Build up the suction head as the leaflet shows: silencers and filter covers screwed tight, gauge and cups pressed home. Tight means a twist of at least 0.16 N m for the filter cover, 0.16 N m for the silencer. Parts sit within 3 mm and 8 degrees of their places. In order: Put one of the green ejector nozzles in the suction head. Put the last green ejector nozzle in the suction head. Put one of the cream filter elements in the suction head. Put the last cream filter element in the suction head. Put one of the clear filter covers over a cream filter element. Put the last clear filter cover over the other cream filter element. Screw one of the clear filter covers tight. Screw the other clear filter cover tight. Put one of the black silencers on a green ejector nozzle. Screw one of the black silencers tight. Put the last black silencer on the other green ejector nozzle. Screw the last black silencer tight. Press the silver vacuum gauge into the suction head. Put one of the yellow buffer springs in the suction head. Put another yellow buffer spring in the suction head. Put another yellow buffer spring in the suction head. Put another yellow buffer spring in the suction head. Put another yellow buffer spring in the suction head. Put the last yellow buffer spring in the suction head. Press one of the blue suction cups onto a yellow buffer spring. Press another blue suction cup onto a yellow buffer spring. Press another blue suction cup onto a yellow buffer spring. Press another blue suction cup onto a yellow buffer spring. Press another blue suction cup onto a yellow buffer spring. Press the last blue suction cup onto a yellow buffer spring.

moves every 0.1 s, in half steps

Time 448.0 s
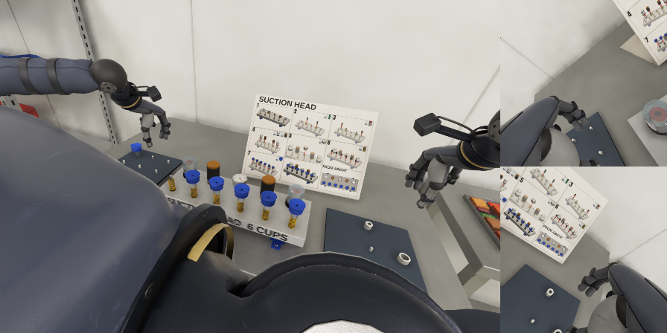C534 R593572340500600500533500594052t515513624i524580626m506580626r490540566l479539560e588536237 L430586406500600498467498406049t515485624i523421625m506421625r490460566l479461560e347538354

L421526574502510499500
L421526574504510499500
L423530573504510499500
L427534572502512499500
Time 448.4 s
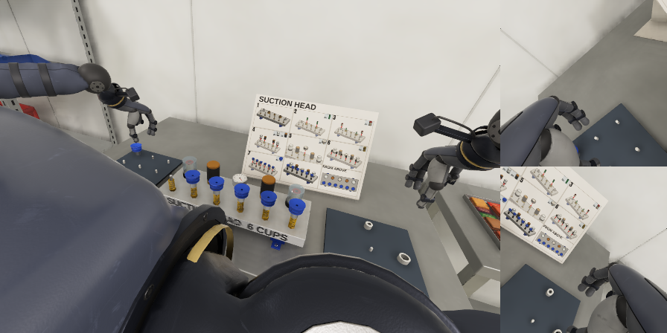C534 R593572340500600500533500594052t515513624i524580626m506580626r490540566l479539560e588536237 L413592423500600499459499409049t515485624i523421625m506421625r490460566l479461560e341540349

L429538572503512501500
L436542569503510501500
L444546560502510499500
L464544537
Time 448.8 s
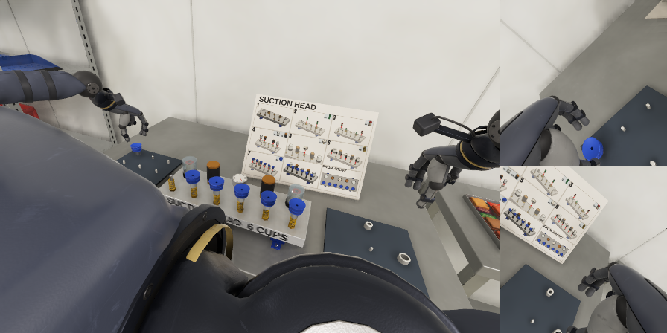C534 R593572340500600500533500594052t515513624i524580626m506580626r490540566l479539560e588536237 L399601437500600499452499412049t515485624i523421625m506421625r490460566l479461560e343543351

L482538516
L495522504
hold
hold
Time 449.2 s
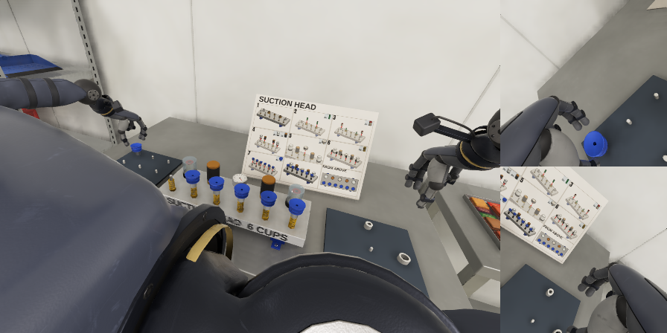C534 R593572340500600500533500594052t515513624i524580626m506580626r490540566l479539560e588536237 L397607440501600500451500413049t515485624i523421625m506421625r490460566l479461560e344545351

hold
L500514500
L500528500501500502500
L501534502e505506503
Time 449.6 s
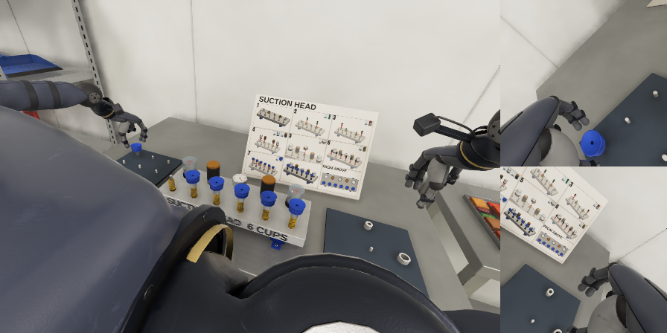C534 R593572340500600500533500594052t515513624i524580626m506580626r490540566l479539560e588536237 L397610440500600500451500413049t515485624i523421625m506421625r490460566l479461560e345546352

L500532500e506502506
L500520500
hold
hold
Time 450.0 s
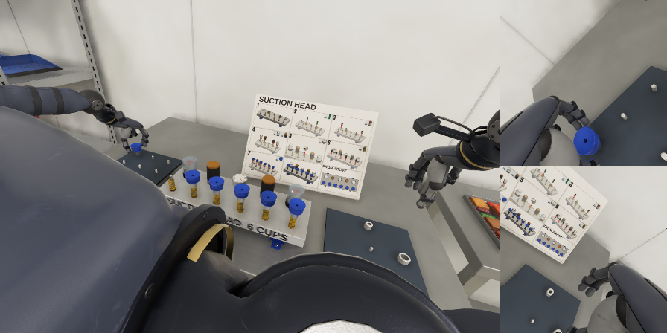C534 R593572340500600500533500594052t515513624i524580626m506580626r490540566l479539560e588536237 L397614440500600500451500413049t515485624i523421625m506421625r490460566l479461560e345547352

Lt500496500i500504500m500504500
Lt500495500i500505500m500505500
Lt500495500i500505500m500505500
Lt500496500i500505500m500505500
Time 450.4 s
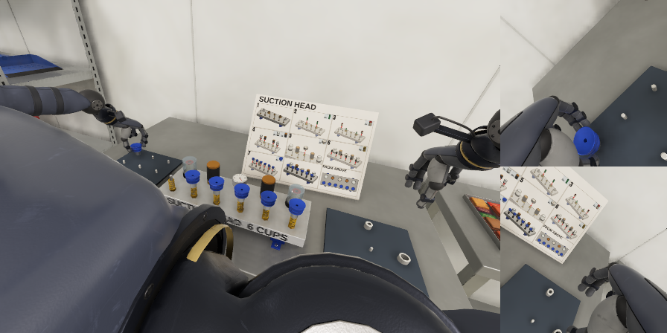C534 R593572340500600500533500594052t515513624i524580626m506580626r490540566l479539560e588536237 L397614440500600500451500413039t515480625i523426625m506426625r490460566l479461560e345547352

Lt500496500i500505500m500505500
Lt500496500i500505500m500505500
Lt500496500i500505500m500505500
Lt500499500i501500500m500501500
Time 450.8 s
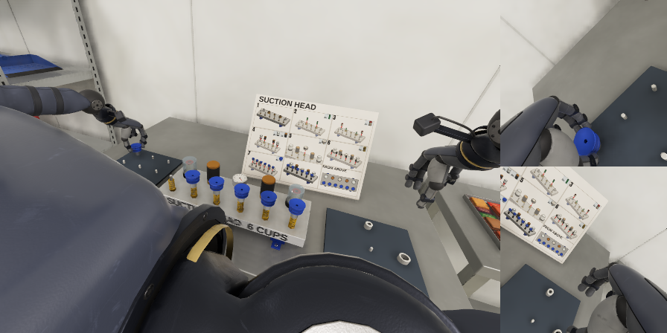C534 R593572340500600500533500594052t515513624i524580626m506580626r490540566l479539560e588536237 L397614440500600500451500413032t515478625i524431626m506431626r490460566l479461560e345547352

Lt501492498i500503499m500503498r500500499l500500499
Lt501484496i499506498m500507497r500500497l500500497
L500498500t502479494i498509497m500510496l501500497
L500488500r500500497
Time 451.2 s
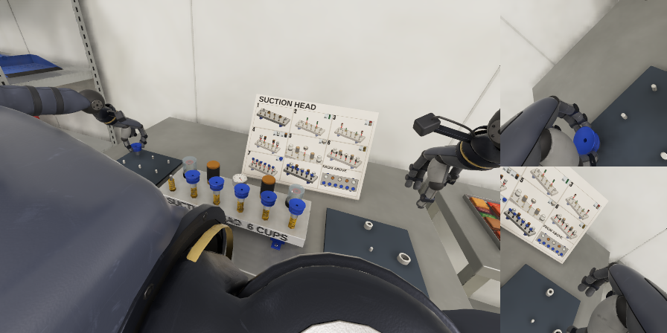C534 R593572340500600500533500594052t515513624i524580626m506580626r490540566l479539560e588536237 L397614440500600500451500413029t515476624i524431625m507431625r490460563l479461557e345547352

L501474502t501481495i499510498m499510497r500500497l501499497
L500458500
L502450499r500500497l500500498
L502456499r500500497l500500498
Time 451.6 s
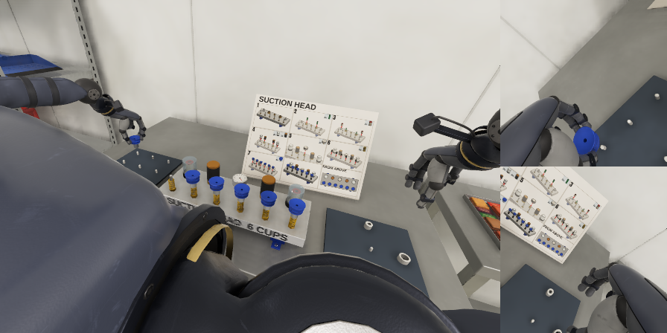C534 R593572340500600500533500594052t515513624i524580626m506580626r490540566l479539560e588536237 L397605440500600500451500413029t515476624i524432625m506431625r490460560l479460554e344544352

L500470500
L498484501
Lr500499498l500499498
hold
hold
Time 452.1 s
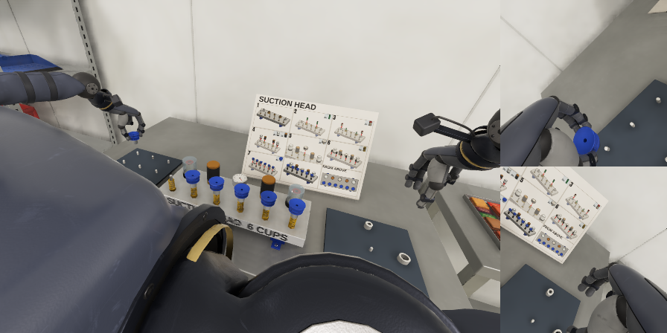C534 R593572340500600500533500594052t515513624i524580626m506580626r490540566l479539560e588536237 L397602440500600500451500413029t515476624i524432625m506431625r491460557l479459551e344543351

L508486491500502500500r499498499l500499499
L519470479500506500500
L536458455500514500500
L552456433500520500500
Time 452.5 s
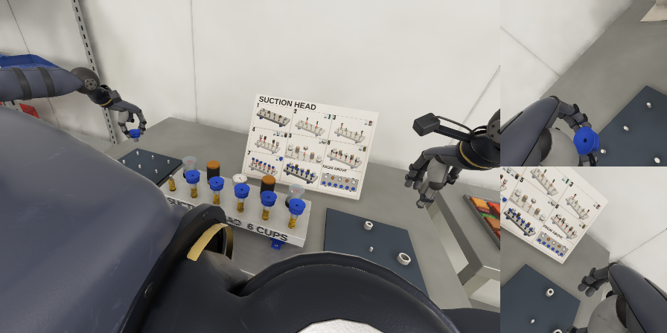C534 R593572340500600500533500594052t515513624i524580626m506580626r490540566l479539560e588536237 L401597435500600500447500415029t515476624i524432625m506431625r490458556l478458551e342542350

L561458421500524500500
L565462420500526500500
L567468421497528499500e491486492
L567474421497528499500
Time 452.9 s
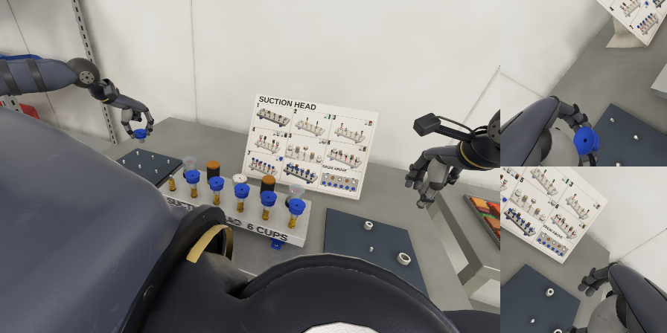C534 R593572340500600500533500594052t515513624i524580626m506580626r490540566l479539560e588536237 L415589418500600501432500427029t515476624i524432625m506431625r490458556l478458551e339539346

L568474419498526501500
L567476415498526501500
L567476415499526498500
L567480415499526498500
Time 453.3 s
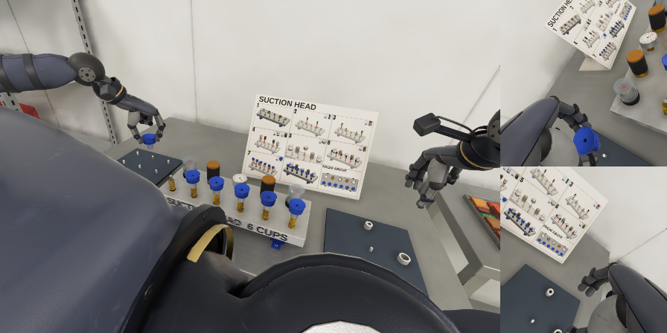C534 R593572340500600500533500594052t515513624i524580626m506580626r490540566l479539560e588536237 L429583400500600501419500442029t515476624i524432625m506431625r490458556l478458551e340538347

L570486416498526501500
L570492418498526501500e526494527
L569500421500526500500e529494531
L561508430499524498500e531500530
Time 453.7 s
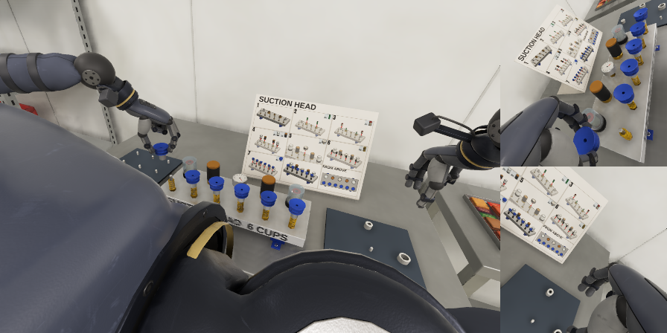C534 R593572340500600500533500594052t515513624i524580626m506580626r490540566l479539560e588536237 L444581382499600501409500459029t515476624i524432625m506431625r490458556l478458551e345537352

L539518452497514499500e521504519
L516524478
L502522493
L499514498
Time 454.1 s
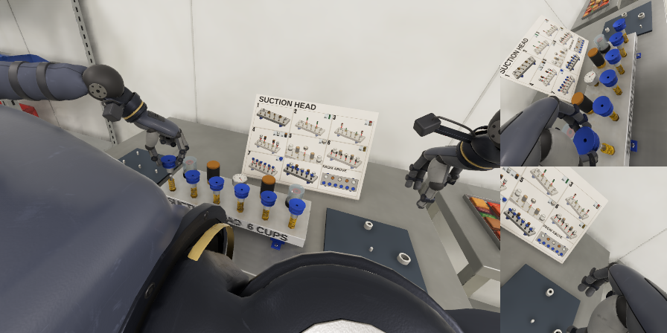C534 R593572340500600500533500594052t515513624i524580626m506580626r490540566l479539560e588536237 L450586375500600500407500464029t515476624i524432625m506431625r490458556l478458551e348539355

L500508500
L500504500
hold
hold
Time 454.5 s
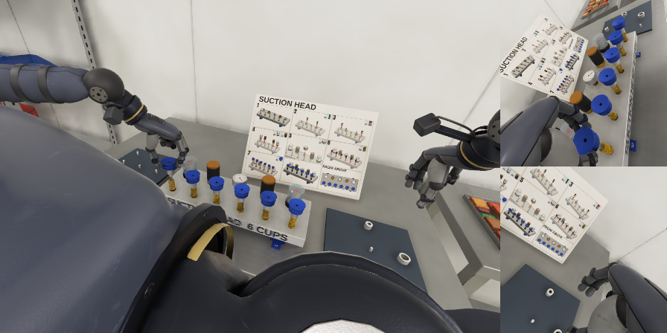C534 R593572340500600500533500594052t515513624i524580626m506580626r490540566l479539560e588536237 L450587375500600500407500464029t515476624i524432625m506431625r490458556l478458551e348539355

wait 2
L500502500
L500504500498502501500
L500506500
L499508498500500500500
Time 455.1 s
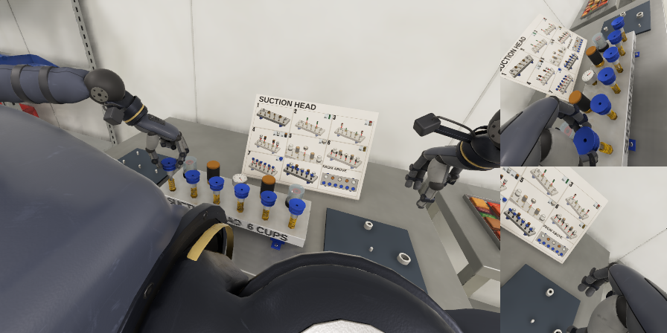C534 R593572340500600500533500594052t515513624i524580626m506580626r490540566l479539560e588536237 L450588375500600499406499465029t515476624i524432625m506431625r490458556l478458551e348539355

L499508498
L500508500
L501508502
L500510500
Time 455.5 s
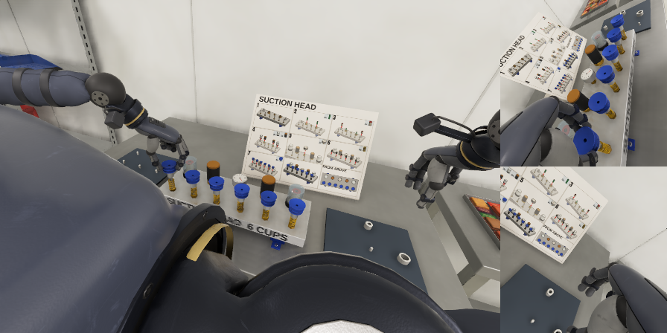C534 R593572340500600500533500594052t515513624i524580626m506580626r490540566l479539560e588536237 L450589375500600499406499465029t515476624i524432625m506431625r490458556l478458551e348540355

hold
L500502500
hold
hold
L500504500
